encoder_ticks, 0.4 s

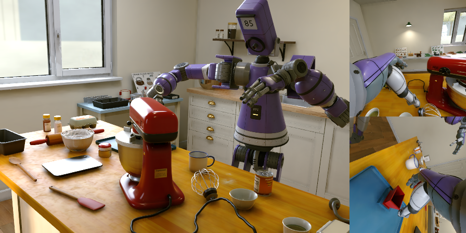R joints 106 112 -118 113 122 -41 -109, 305 -419 110, 51 -12 -85, 22 98 0, 75, tips 15 2 124, 24 92 125, 7 92 126, -10 40 66. L joints 69 44 -36 107 54 -65 56, 559 127 367, 32 -54 -78, -94 -6 -34, 96, tips 15 12 123, 21 -105 125, 4 -106 126, -12 -107 122. Torso joints 537. Base. Camera 1708 510 587, -84 -49 -23, -51 86 3
3257,3318,709,3338,3440,1579,803,75,15,2,124,24,92,125,7,92,126,-10,40,66,2838,2549,1643,3269,2659,1307,2686,96,15,12,123,21,-105,125,4,-106,126,-12,-107,122,537,0,0,2048

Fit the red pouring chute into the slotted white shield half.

3276,3276,623,3292,3488,1627,728,69,15,4,124,24,89,125,7,90,126,-10,41,66,2838,2549,1643,3269,2659,1307,2686,96,15,13,122,21,-105,124,4,-106,125,-13,-107,122,537,0,0,2048
